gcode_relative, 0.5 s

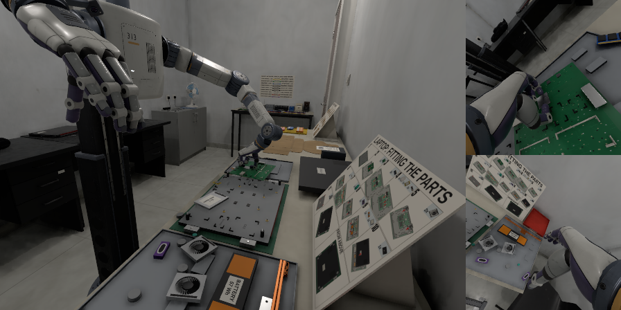R 413 -428 330, 0 0 -100, 100 0 0, 96, tips 15 -12 123, 21 106 124, 4 106 125, -13 107 122, -28 104 102. L 423 305 -1, -3 0 -100, 100 -9 -3, 13, tips 17 -27 107, 18 -65 108, 6 -44 68, -10 -40 60, -21 -40 54. Base. Camera 693 -665 380, -32 90 -30, 94 34 3

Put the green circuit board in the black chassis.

T2 G91 G1 X-0.4 Y0.7 Z6.6 A0.0 B0.0 C0.0 S0.0
T2 M100 (middle) 0.0 -0.1 -2.4
T2 M100 (ring) 0.1 -0.9 -1.2
T2 M100 (little) -0.4 -1.4 -2.4
